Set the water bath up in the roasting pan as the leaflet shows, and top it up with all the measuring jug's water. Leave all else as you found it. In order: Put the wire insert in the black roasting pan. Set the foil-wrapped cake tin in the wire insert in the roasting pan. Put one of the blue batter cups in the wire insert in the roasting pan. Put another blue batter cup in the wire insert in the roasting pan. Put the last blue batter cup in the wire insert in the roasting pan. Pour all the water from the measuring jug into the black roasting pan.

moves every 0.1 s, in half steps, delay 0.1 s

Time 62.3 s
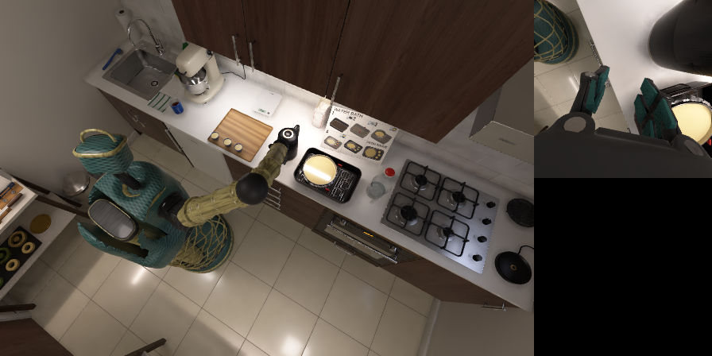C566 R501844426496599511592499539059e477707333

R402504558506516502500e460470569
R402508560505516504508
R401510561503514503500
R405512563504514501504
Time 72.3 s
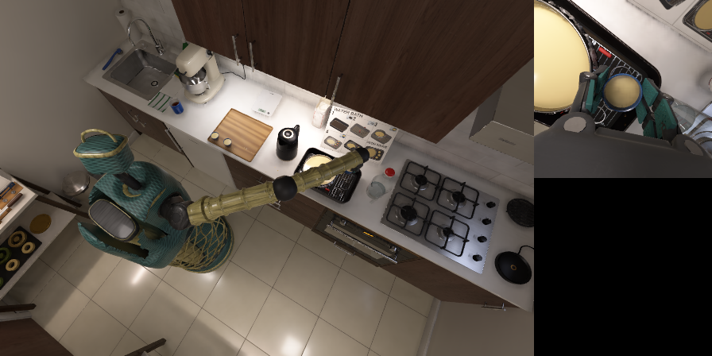C566 R613849415503599517598500479055e509761352

hold
R497502501
R498508499
R500522500
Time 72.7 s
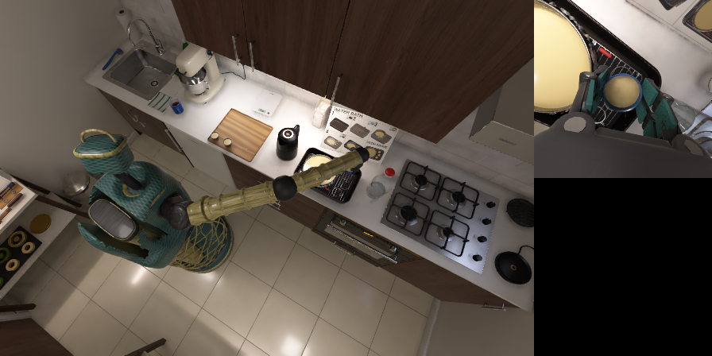C566 R613850416503599517598500479055e509761352

R500536500
R500548500
R500550500
R497544501501502498500
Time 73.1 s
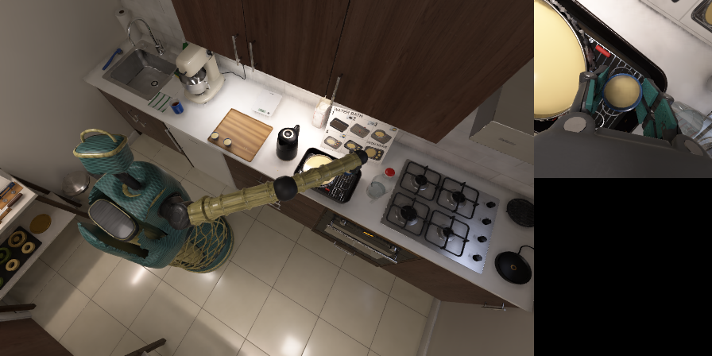C566 R614859415503599517598500479055e510767353

R496538501
R496528501
R497524501
R497520501
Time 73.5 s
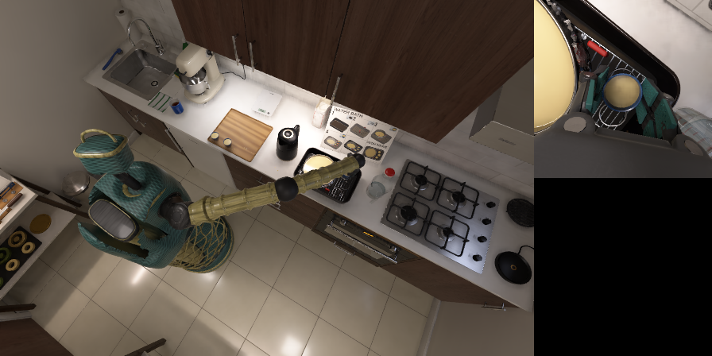C566 R613867415504599517598500478055e511770354

R498518499
R498512499
hold
hold
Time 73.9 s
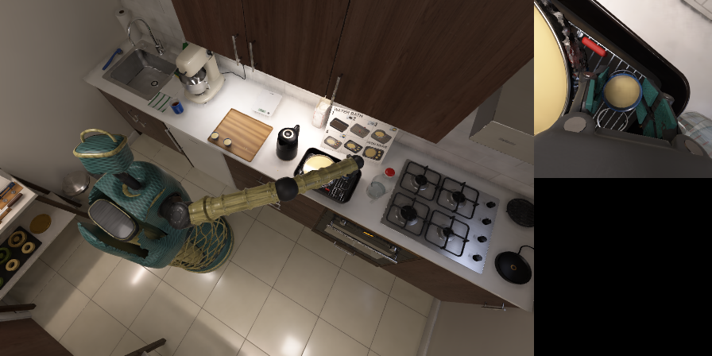C566 R614871416504599517598500478055e511772354

hold
hold
hold
R495496503
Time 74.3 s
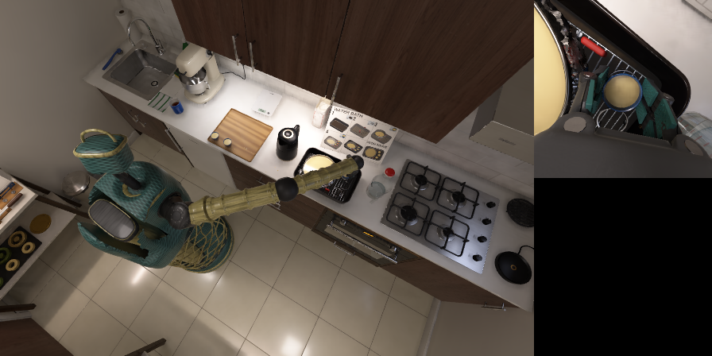C566 R614871416504599517598500478055e511772354

hold
hold
hold
R497496501500500500514
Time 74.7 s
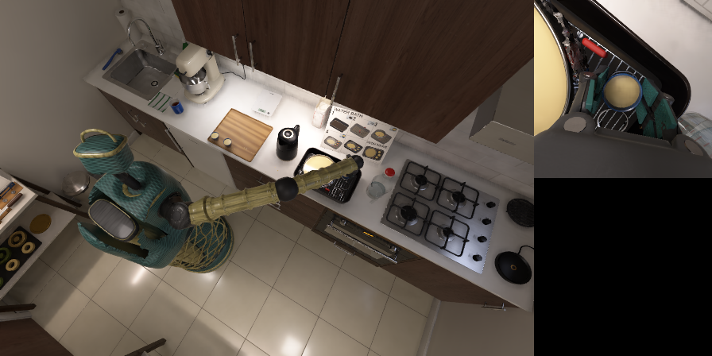C566 R613871416504599517598500478055e511772354

R496496501500500500512
hold
R498498499
R500494500
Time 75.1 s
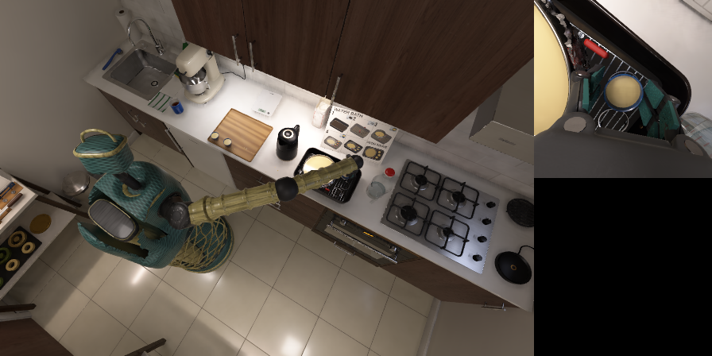C566 R613871416504599517598500478067e511771354

R500482500
R498462499
R494438500
R489424501
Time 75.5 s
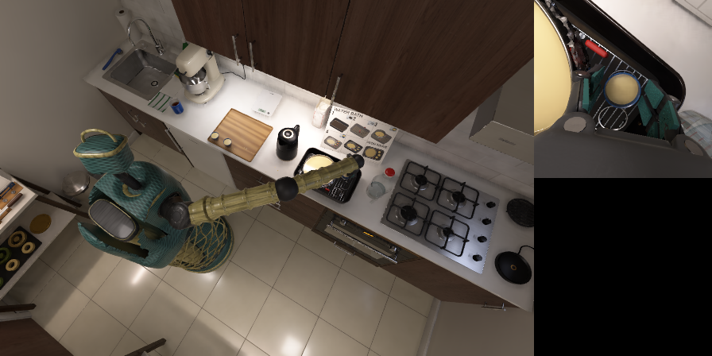C566 R613867416504599517598500478067e511769354

R475424500500498500500
R455436495500498500504e489440452
R426454494500498500500e483430433
R402472490499496502500e477428425
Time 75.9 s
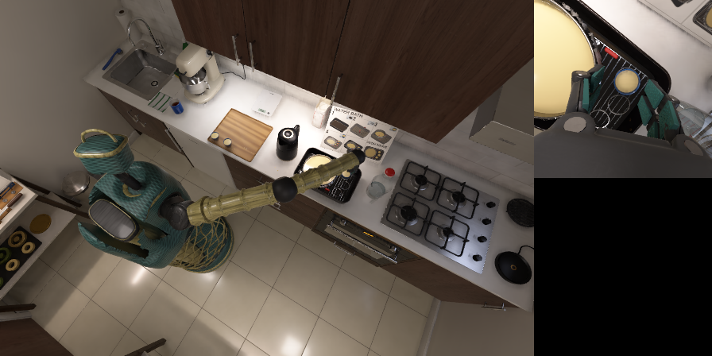C566 R606851415504598517598499479071e507752343

R385484490499494502500e473430423
R377494488e469432430
R371496488499496502500e466432440
R369494489499494502500
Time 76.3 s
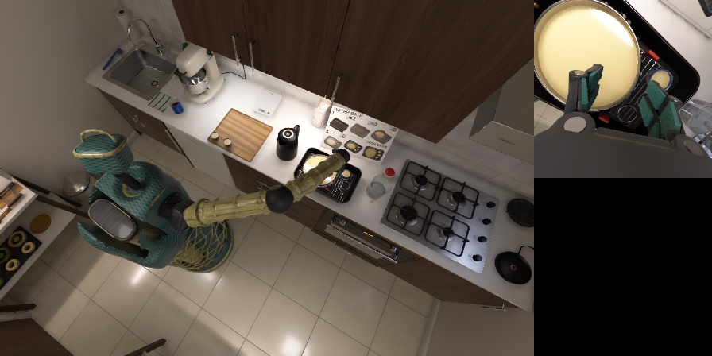C566 R584849414504598518598499482071e501740331

R367494493499494502504
R368496495499494502500
R371496501499494504500
R371496507497494503500e459448497
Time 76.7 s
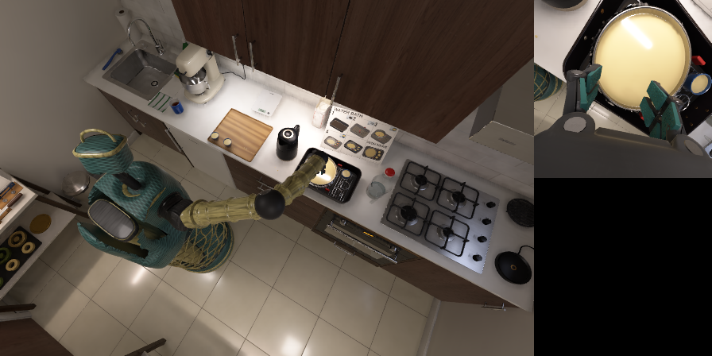C566 R552848412503598518599499487075e490722321

R372498516497494501500e461450508
R373498525499496502500
R377498532499496502500
R379500539499494502504
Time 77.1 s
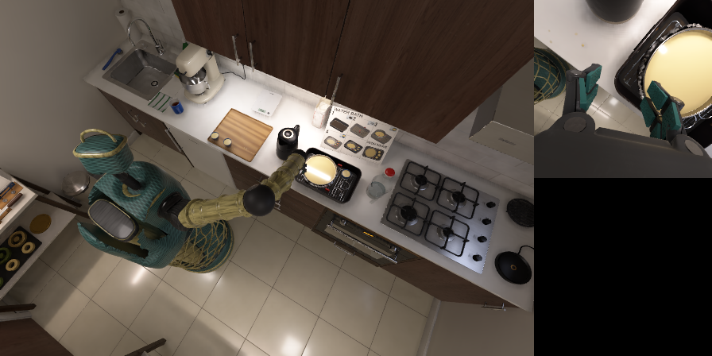C566 R525847416503598518600499490075e480710326

R380500548499494502500
R380500554499494502503e462466561
R380500561499494502500
R383502566501494503500
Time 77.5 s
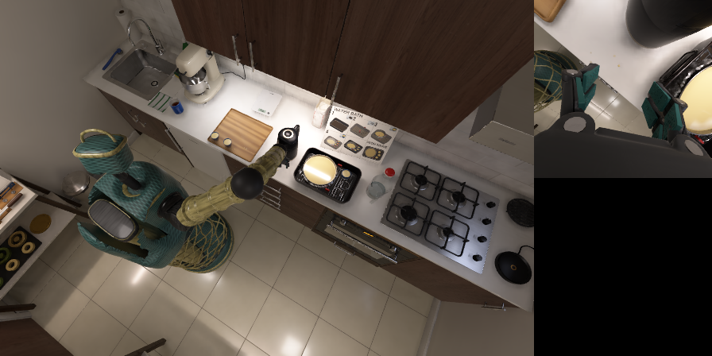C566 R499847427502599517600499494082e471701341

R384502568501494503500
R386504569501494503503
R387506571e453484588
R391508573500496500500e451490589
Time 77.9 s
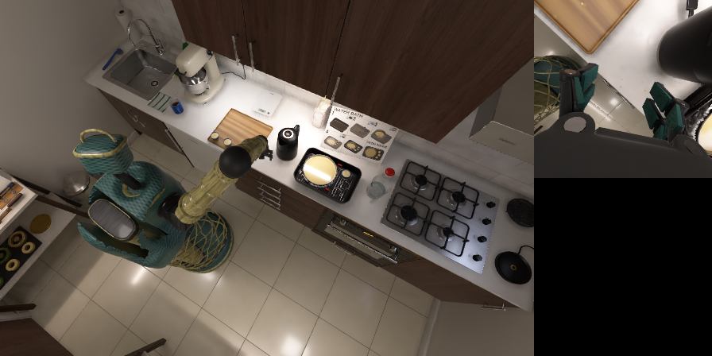C566 R474847441501598517600500498085e459696360

R391512571499494502500e449494588
R393514571501494503500e448498586
R395514572501494503500e448502586
R396514575501494503500e444506584
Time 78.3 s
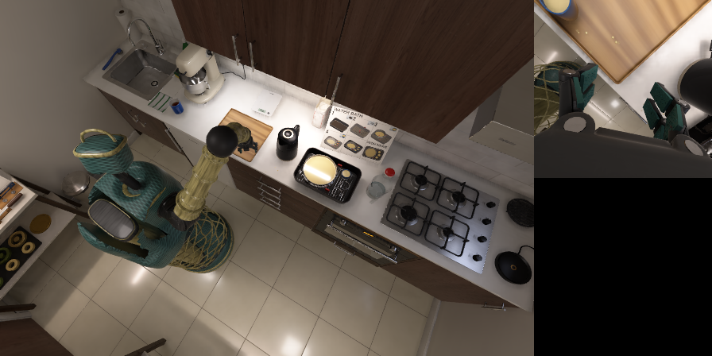C566 R454849454500599517600499501085e450694375

R396516575502494501500e443510582
R395516574502494501500e442512577
R398516571
R411514563501496503500
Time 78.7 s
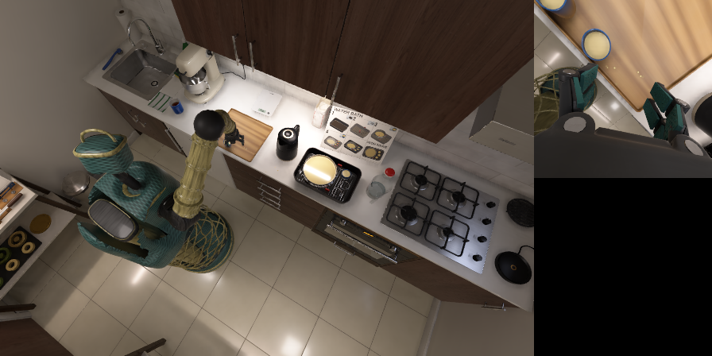C566 R430853471500599517600499505085e432696397

R433510547501496503500
R458506530
R482502515502498501500
R494500506
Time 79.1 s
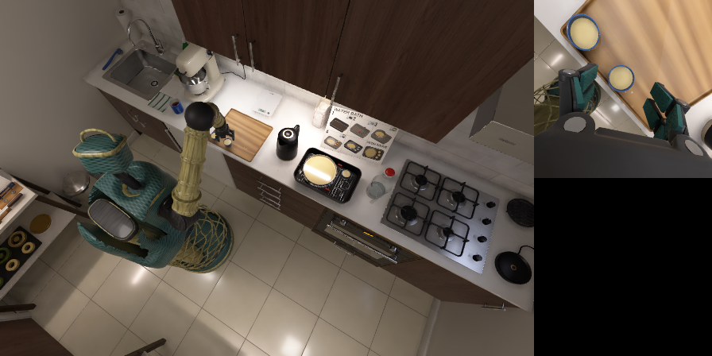C566 R418854480499599517600500507085e427698404

hold
hold
R503500499
hold
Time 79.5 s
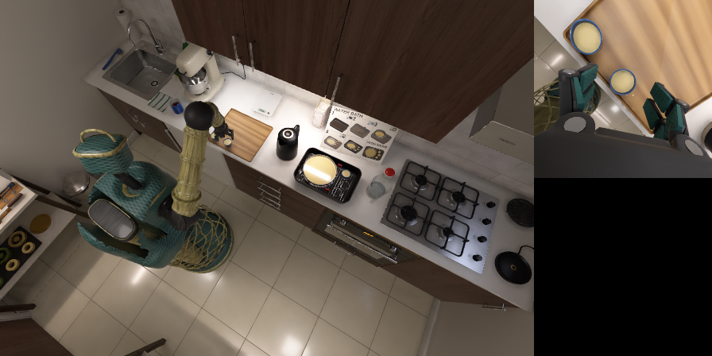C566 R418854480499598517600500508085e427698404

hold
R503502499
hold
hold
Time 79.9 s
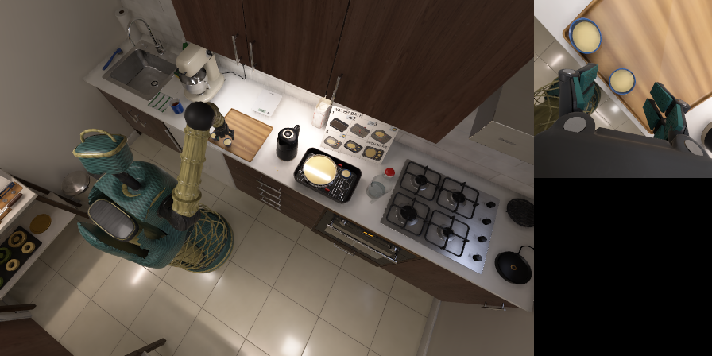C566 R418855480499598517600500508085e427699404

R500500500
hold
R500500500500500500503
R500508500500500500503
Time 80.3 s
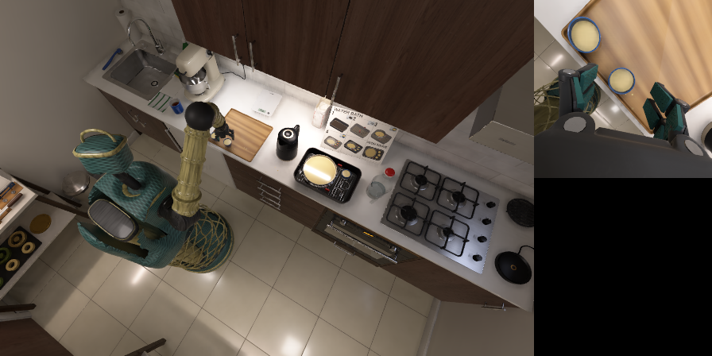C566 R418855480499598517600500508085e427699404

R501520498500500500491
R501538498
R501552498500500500497
R502556501
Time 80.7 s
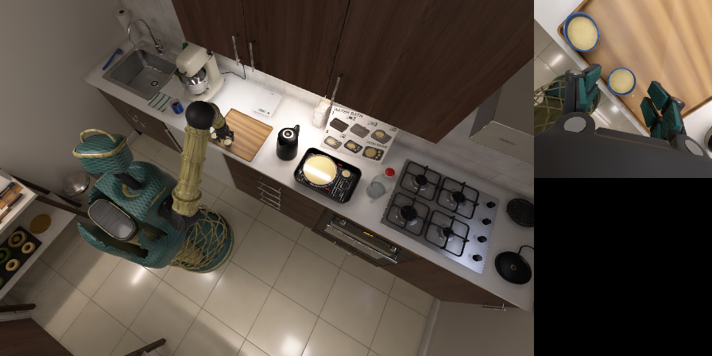C566 R419861480499598517600500508075e426702410

R501550503
R499536504
R497522503
R499510502
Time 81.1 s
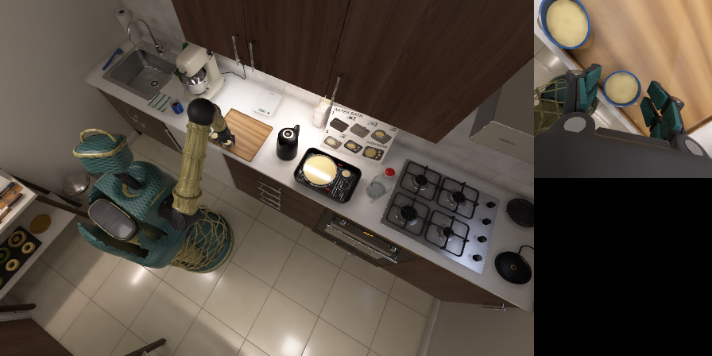C566 R419871481499598517600500508075e425707417

hold
hold
R498500499500500500475
R498500499
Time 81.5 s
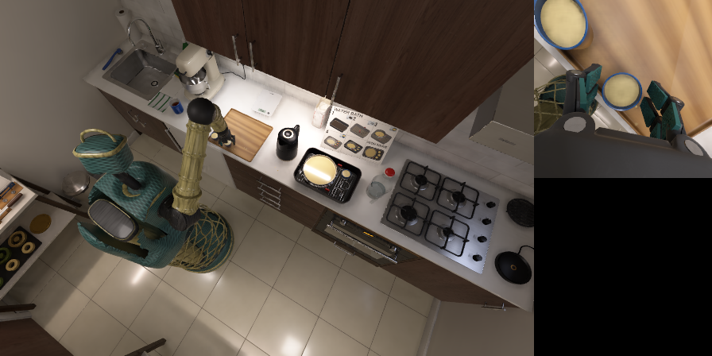C566 R419871481499598517600500508075e424708417

hold
hold
hold
R500500500500500500494
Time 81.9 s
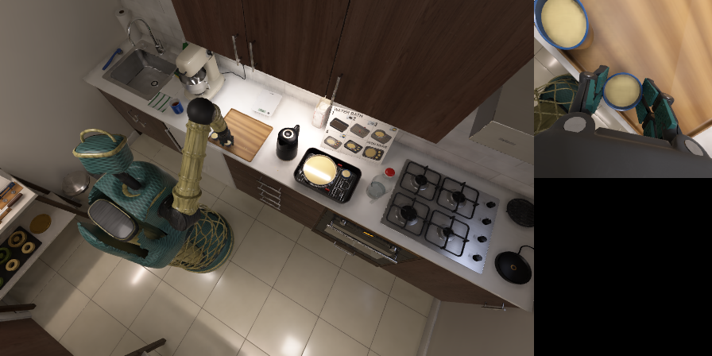C566 R419871481499598517600500508055e424708417

hold
hold
hold
hold
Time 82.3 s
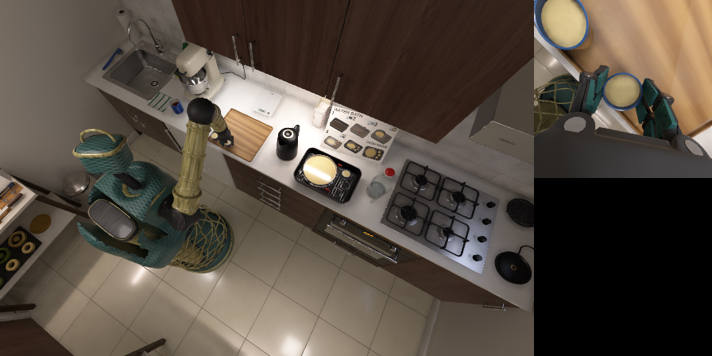C566 R419871481499598517600500508055e425708417

hold
R497500501
hold
hold
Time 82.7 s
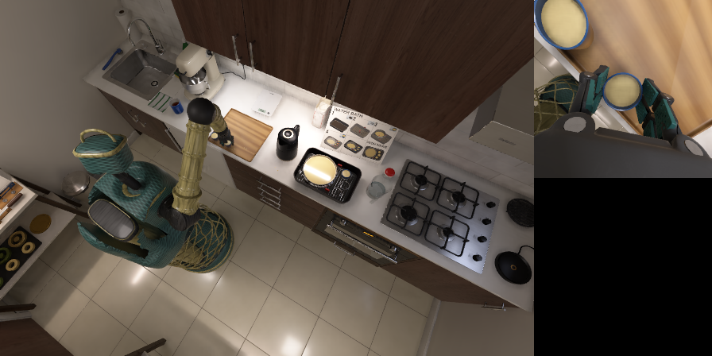C566 R418871481499598517600500508055e424708417

R500496500
R501488498
R501468496
R504450495
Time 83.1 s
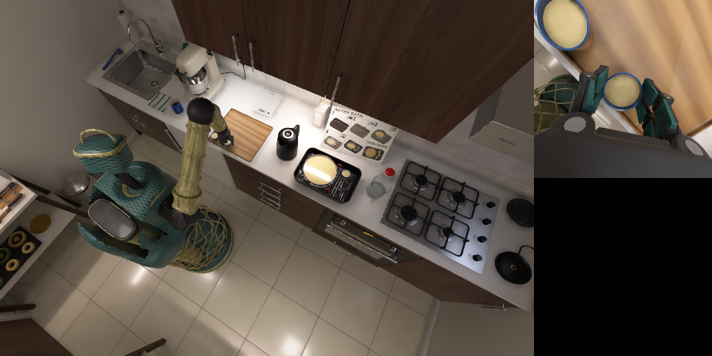C566 R418870481499598517600500508055e425706415

R510434491
R515430486
R525436481500502500500
R539448473500504500500
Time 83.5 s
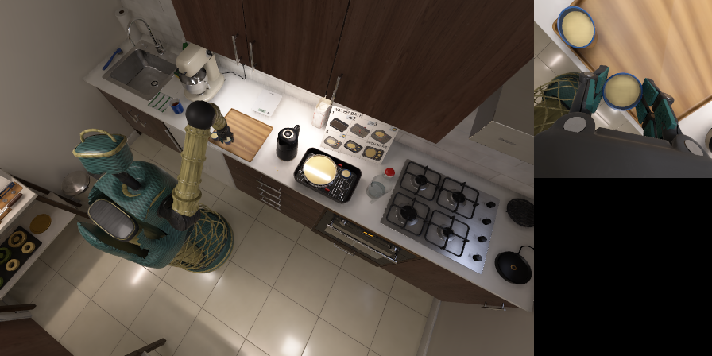C566 R420858479499598518600500508055e427700405

R555464462500506500500e547482438
R571478452500506500500e553488438
R584488444498508499500
R588492439498510499500
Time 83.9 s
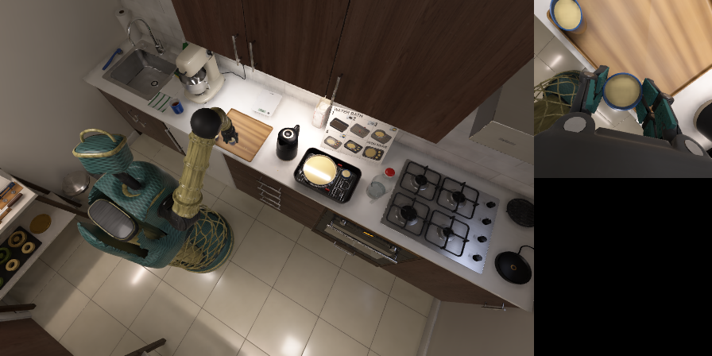C566 R432849471499598518600500504055e436695391

R591496438498510499500
R593496439500508500500
R593498437500508500500
R593498437499510497500
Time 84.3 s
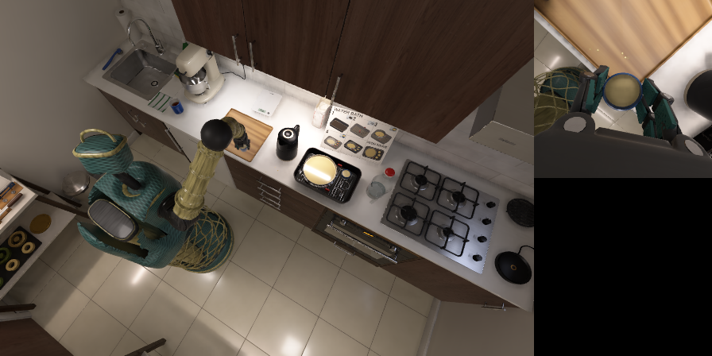C566 R454848455500598518600501497055e451694373

R592496440499510497500
R591494442499508497500e546508433
R596496440499508497500
R599496439498510499500
